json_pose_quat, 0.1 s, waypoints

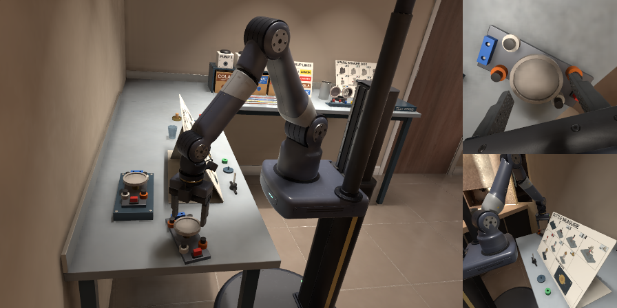R 453 189 84, 0 0 -100, -84 54 0, 79. Base. Camera 554 989 676, -22 -88 -43, -98 19 11
{"arm": {"position": [0.453, 0.189, 0.084], "rotation": [0.002, 0.481, -0.877, 0.001], "gripper": 0.079}, "base": [0.000, 0.000, 0.000]}

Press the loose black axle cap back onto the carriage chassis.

{"arm": {"position": [0.447, 0.195, 0.083], "rotation": [-0.001, 0.541, -0.841, -0.001], "gripper": 0.072}, "base": [0.001, 0.000, -0.001]}
